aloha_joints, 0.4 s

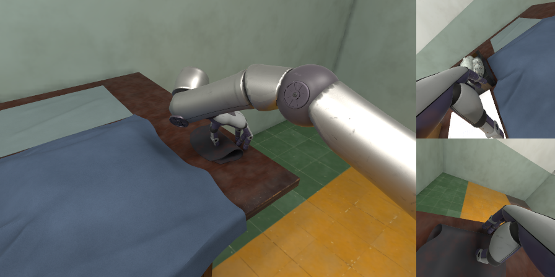R joints 0 67 55 -57 82 146, 655 -383 26, 16 -9 -98, -47 -88 1, 52, tips 15 23 137, 26 93 142, 6 89 142, -16 103 138. L joints -1 25 105 -55 21 42, 600 290 183, 0 0 -100, -100 0 0, 106, tips 17 12 136, 28 -115 137, 6 -116 138, -18 -116 134. Camera 202 141 502, 59 -58 -56, -69 -72 3
[-0.025, 0.430, 1.832, -0.967, 0.359, 0.741, 1.00, 0.017, 0.012, 0.136, 0.028, -0.115, 0.137, 0.006, -0.116, 0.138, -0.018, -0.116, 0.134, -0.008, 1.169, 0.961, -0.999, 1.431, 2.545, 0.49, 0.015, 0.023, 0.137, 0.026, 0.093, 0.142, 0.006, 0.089, 0.142, -0.016, 0.103, 0.138]

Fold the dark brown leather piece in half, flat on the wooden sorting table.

[-0.026, 0.430, 1.832, -0.968, 0.359, 0.741, 1.00, 0.017, 0.012, 0.136, 0.028, -0.115, 0.137, 0.005, -0.116, 0.138, -0.018, -0.116, 0.134, -0.023, 1.092, 0.970, -0.984, 1.459, 2.451, 0.90, 0.017, -0.006, 0.136, 0.028, 0.109, 0.138, 0.005, 0.109, 0.138, -0.017, 0.109, 0.133]
